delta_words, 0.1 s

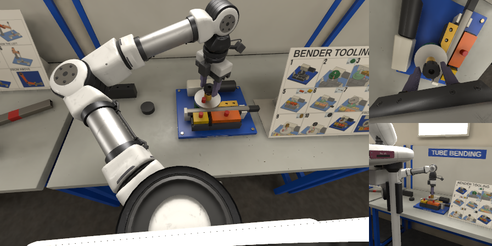R 87 389 410, 0 100 -1, 59 -1 -81, 50. Base. Head -4 56. Camera 513, 0 83 56, 100 0 0

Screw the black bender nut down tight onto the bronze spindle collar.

R right 0 ccw 4 B500500500
